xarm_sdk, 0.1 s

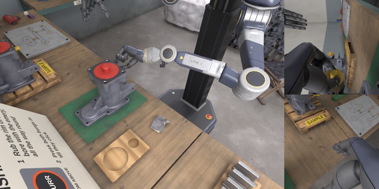R 499 -293 269, 11 33 -94, 47 -85 -24, 96, tips 15 -12 123, 21 106 124, 4 106 125, -13 107 122, -28 104 102. L 543 -111 123, 80 -32 -51, 18 93 -31, 5, tips 16 -33 124, 16 -60 125, 7 -45 63, -10 -43 56, -22 -42 50. Camera 891 413 602, -47 -49 -73, -72 69 0
right.set_servo_cartesian([498.8, -293.2, 269.4, -165.4, -14.3, 25.5])
right.set_gripper_position(850)
right.move_thumb(14.9, -12.0, 123.1)
right.move_index(21.1, 105.6, 124.2)
right.move_middle(3.9, 106.2, 125.3)
right.move_ring(-12.6, 106.7, 121.6)
right.move_little(-28.2, 104.4, 102.2)
left.set_servo_cartesian([543.3, -110.9, 123.4, -149.1, 53.5, -165.5])
left.set_gripper_position(42)
left.move_thumb(16.3, -32.6, 124.0)
left.move_index(15.9, -59.6, 125.4)
left.move_middle(6.7, -45.0, 62.7)
left.move_ring(-10.1, -43.0, 55.9)
left.move_little(-22.1, -42.1, 50.4)

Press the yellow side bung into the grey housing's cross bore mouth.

right.set_servo_cartesian([498.4, -293.9, 269.4, -165.4, -14.3, 25.5])
left.set_servo_cartesian([544.8, -106.2, 121.9, -149.6, 53.5, -166.1])
left.set_gripper_position(0)
left.move_thumb(18.2, -48.8, 118.9)
left.move_index(18.4, -42.4, 119.0)
left.move_middle(6.7, -45.0, 62.6)
left.move_ring(-10.2, -43.2, 55.8)
left.move_little(-21.7, -42.1, 50.3)
